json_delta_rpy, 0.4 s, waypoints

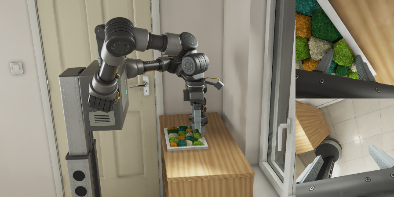R 449 -446 433, 0 0 -100, 0 -100 0, 110. L 529 307 47, 0 0 -100, 71 -71 0, 52. Base. Camera 344 -1633 895, -6 95 -30, 100 4 -5

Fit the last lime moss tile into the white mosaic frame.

{"right": {"position": {"x": 0.3, "y": -0.5, "z": -0.4}}, "left": {"position": {"x": 0.2, "y": -0.9, "z": -5.3}, "rotation": {"roll": 0.1, "pitch": 0.0, "yaw": 0.0}, "grip": 0.36}, "base": {"forward": -0.1, "left": 0.0, "turn_left": 0.0}}
